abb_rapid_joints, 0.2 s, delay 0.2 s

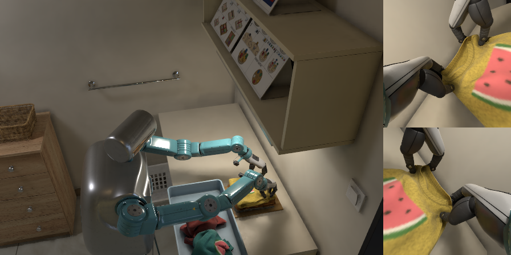R joints 81 -7 -62 31 44 -51 18, 709 9 73, 4 2 -100, 94 34 4, 7, tips 16 37 123, 21 59 125, 4 60 125. L joints 66 9 -29 55 31 -65 -2, 709 147 73, 4 -1 -100, -94 34 -4, 7, tips 16 -38 123, 21 -59 124, 4 -60 125. Torso joints 264. Base. Camera 170 -1084 1378, 13 79 -60, 98 -18 -3
T_ROB_R: MoveAbsJ [81.3,-6.9,-62.0,31.1,44.3,-50.9,17.8], vmax, fine, tool0;
T_ROB_R: g_MoveTo 7.1;
T_ROB_R: Set_thumb [15.7,37.2,123.4];
T_ROB_R: Set_index [20.7,58.9,124.9];
T_ROB_R: Set_middle [4.0,59.6,125.1];
T_ROB_L: MoveAbsJ [65.6,8.8,-28.7,55.3,30.5,-65.2,-2.0], vmax, fine, tool0;
T_ROB_L: g_MoveTo 6.9;
T_ROB_L: Set_thumb [15.8,-37.8,122.8];
T_ROB_L: Set_index [20.8,-59.1,124.4];
T_ROB_L: Set_middle [4.2,-60.5,124.7];
Set_torso [264.3];
Set_base [0.0,0.0,0.0];

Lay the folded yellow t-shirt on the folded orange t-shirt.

T_ROB_R: MoveAbsJ [81.9,-6.1,-67.3,30.9,46.8,-45.7,20.1], vmax, fine, tool0;
T_ROB_R: g_MoveTo 38.1;
T_ROB_R: Set_thumb [15.4,14.6,124.0];
T_ROB_R: Set_index [21.1,73.2,124.9];
T_ROB_R: Set_middle [4.1,73.2,125.1];
T_ROB_L: MoveAbsJ [65.7,8.4,-28.3,53.9,30.3,-61.1,-2.8], vmax, fine, tool0;
T_ROB_L: g_MoveTo 37.2;
T_ROB_L: Set_thumb [14.9,-18.5,124.2];
T_ROB_L: Set_index [20.9,-74.4,125.2];
T_ROB_L: Set_middle [4.1,-74.8,125.2];
Set_base [0.0,0.2,0.0];
